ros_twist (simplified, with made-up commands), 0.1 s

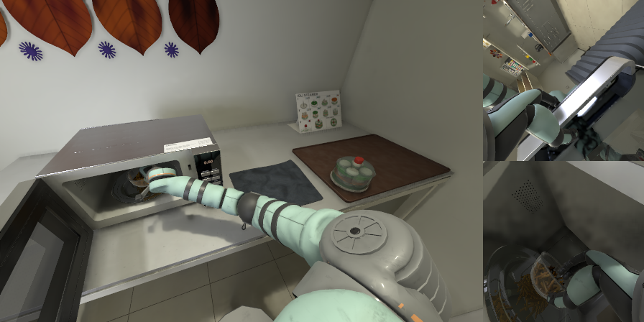R 674 -53 1125, 53 7 -85, 84 11 53, 35, tips 13 16 105, 18 63 105, 4 63 106. L 279 291 1159, -6 -100 -7, 100 -6 1, 25, tips 13 -21 104, 17 -58 105, 3 -58 105. Base. Head -38 36. Camera 65 -52 1569, 63 -50 -59, -62 -79 1

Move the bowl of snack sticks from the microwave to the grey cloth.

right_twist: {linear: {x: 0.033, y: 0.006, z: -0.045}, angular: {x: 0.00, y: 0.00, z: 0.00}}
right_gripper: {position: 0.035}
right_thumb: {thumb_x: 0.000, thumb_y: 0.000, thumb_z: 0.000}
right_index: {index_x: 0.000, index_y: 0.000, index_z: 0.000}
right_middle: {middle_x: 0.000, middle_y: 0.000, middle_z: 0.000}
left_twist: {linear: {x: 0.000, y: 0.000, z: 0.000}, angular: {x: 0.00, y: 0.00, z: 0.00}}
left_gripper: {position: 0.024}
left_thumb: {thumb_x: 0.000, thumb_y: 0.000, thumb_z: 0.000}
left_index: {index_x: 0.000, index_y: 0.000, index_z: 0.000}
left_middle: {middle_x: 0.000, middle_y: 0.000, middle_z: 0.000}
cmd_vel: {linear: {x: 0.000, y: 0.000}, angular: {z: 0.00}}
head: {pan: 0.00, tilt: 0.00}
